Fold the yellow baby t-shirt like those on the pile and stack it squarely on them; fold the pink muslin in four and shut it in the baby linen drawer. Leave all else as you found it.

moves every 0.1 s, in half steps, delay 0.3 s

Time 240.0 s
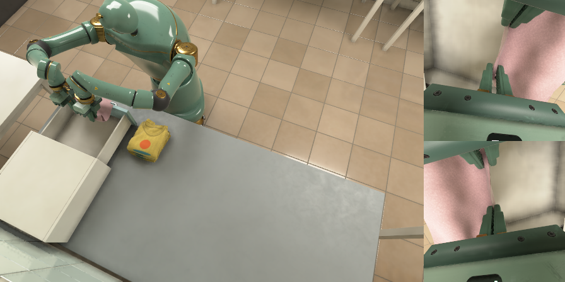C567 R346733386505596472464476410002e301708453 L365733378480596482536524590009e443710386

hold
R501498502
hold
hold
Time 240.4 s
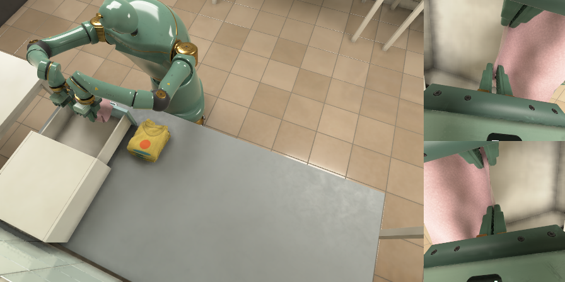C567 R345733386505596472464476410002e301708453 L365733378479596483537524590009e443710386

hold
R497504499502500499500 L499502498502500499500
R496508495504500499500 L498508494
R496514491504500499500 L498514490504500499500
R496516489504500499500 L497516486504500499500
R494518485504500499500 L496516484503500497500
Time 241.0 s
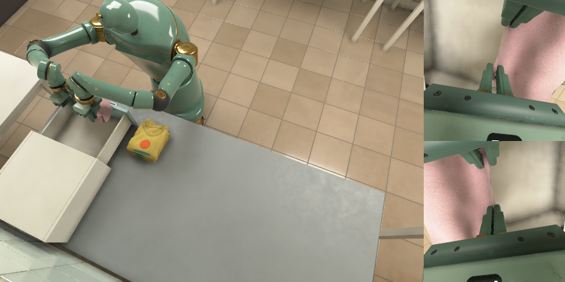C567 R345734386505596473464477410002e302708453 L365734378480597483537523590009e443711386

R492520486504500499500 L493520483503500497500
R493520483 L493522483
R493522481 L494522481
R492524480 L494524479498498501500
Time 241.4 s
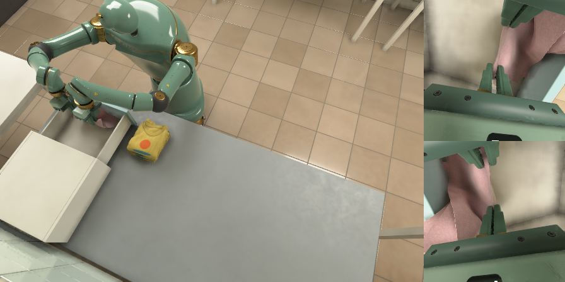C567 R344737383506597476463479409002e303710452 L364737375481597486537520591009e441713386

R491526478498500501500 L491526478496498501500
R489526478494502502500 L490528476494500502500
R490526476493502503500 L490526476493500503500
R490524476491500504500 L491524478491500504500
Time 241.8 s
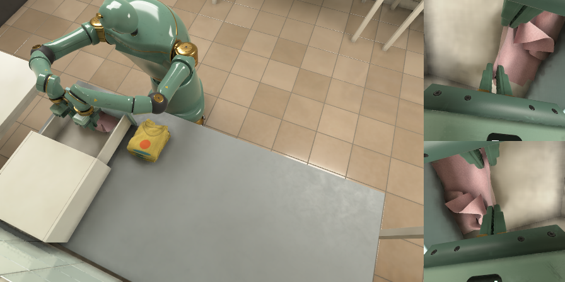C567 R343742379507597477463480409002e304713450 L362742371482597487537519591009e440716386

R490522476491500504500 L490522476491500504500
R490518476491500504500 L490518476491500504500
R490514476489500504500 L490514476489500504500
R490512476489500504500 L492512475487500505500
